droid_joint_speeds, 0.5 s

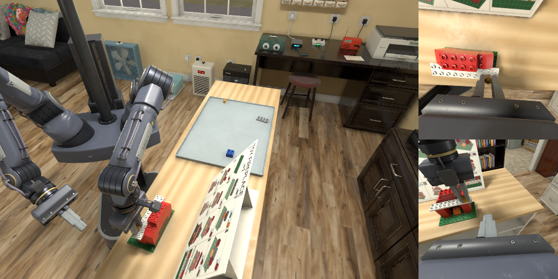R joints -19 41 -20 109 -65 -32 31, 578 -46 127, 61 59 -53, 69 -72 0, 0. L joints -5 57 15 62 -35 70 82, 605 101 92, 0 0 -100, 81 -59 0, 15. Torso joints 531. Base. Camera 1012 209 765, -72 22 -66, 29 96 0

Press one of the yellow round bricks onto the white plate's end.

[0.00, 0.00, 0.00, 0.00, 0.00, 0.00, 0.00, 0.99, 0.00, 0.00, 0.00, 0.00, 0.00, 0.00, 0.00, 0.73, 0.000, 0.000, 0.000, 0.000]
